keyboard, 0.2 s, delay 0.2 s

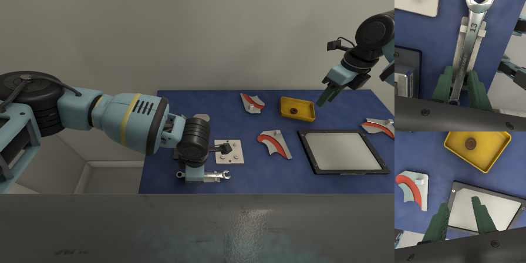R 404 388 403, 0 100 0, 88 0 48, 37. L -6 533 216, 0 100 0, -1 0 -100, 24. Base. Head 0 54. Camera 552, 0 81 59, 100 0 0

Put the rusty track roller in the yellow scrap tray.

L> r6 z8
